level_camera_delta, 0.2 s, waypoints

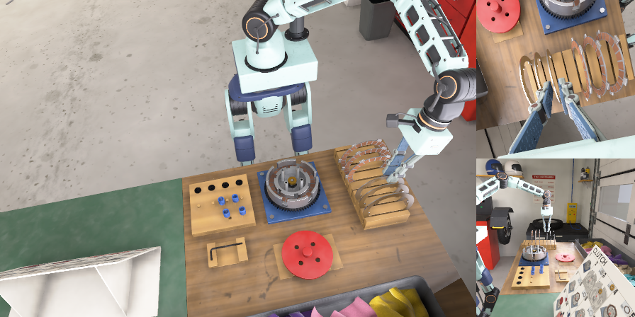R 308 754 519, -26 97 -4, -14 0 99, 14. Base. Camera 903, -10 77 62, 99 13 0

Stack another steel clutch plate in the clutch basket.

R500500500500500500486 B500500500
